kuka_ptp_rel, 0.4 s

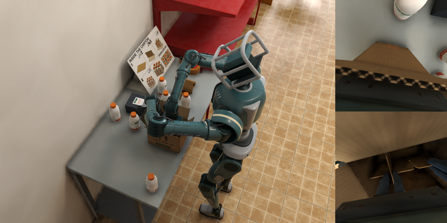R joints 103 -16 -111 83 107 -74 4, 338 135 1005, 0 -9 -100, 100 -1 0, 14. L joints 105 29 -122 97 -75 66 60, 453 134 984, -7 -1 -100, -1 -100 1, 2. Torso joints 484. Base. Camera -48 1089 2432, 25 -58 -78, -92 -39 -1

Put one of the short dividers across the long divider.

R: PTP_REL {A1 0.96, A2 0.44, A3 1.21, A4 0.35, A5 0.63, A6 -1.09, A7 -0.06}
L: GRIP(0.0)
